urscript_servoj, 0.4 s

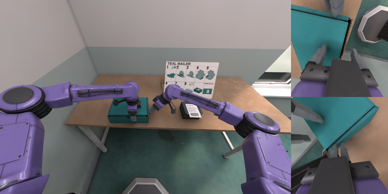R joints 83 38 91 93 -54 -71 12, 529 -32 88, 0 55 -84, 84 -46 -30, 12. L joints 110 29 68 100 -53 -88 4, 494 76 105, 7 0 -100, -100 -1 -7, 79. Torso joints 694. Base. Head 1 45. Camera 128 0 613, 71 1 -70, 1 -100 0
servoj([1.4524, 0.6641, 1.5883, 1.6182, -0.9477, -1.2472, 0.2046]) # right
rq_move(222) # right
servoj([1.9177, 0.5034, 1.1801, 1.7532, -0.9190, -1.5298, 0.0638]) # left
rq_move(40) # left
set_torso([0.694])
set_base([0.000, 0.000, 0.0000])
set_head([0.0116, 0.7809])

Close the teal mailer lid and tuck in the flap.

servoj([1.4477, 0.6475, 1.5748, 1.6048, -0.9600, -1.2501, 0.2093]) # right
rq_move(224) # right
servoj([1.8879, 0.4775, 1.1770, 1.6783, -0.8491, -1.5593, 0.0126]) # left
rq_move(38) # left
set_base([0.000, 0.000, -0.0003])
set_head([0.0119, 0.7799])
